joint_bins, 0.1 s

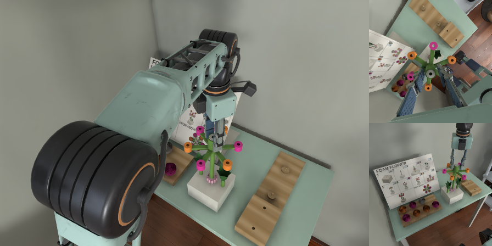R joints 8 12 19 93 -4 75 -134, 477 64 295, 0 0 -100, -56 -83 0, 41. Torso joints 229. Base. Camera 84 -157 842, 53 43 -73, 58 -81 -6

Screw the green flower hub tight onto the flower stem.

128 128 128 128 128 128 128 45 128 128 128 128
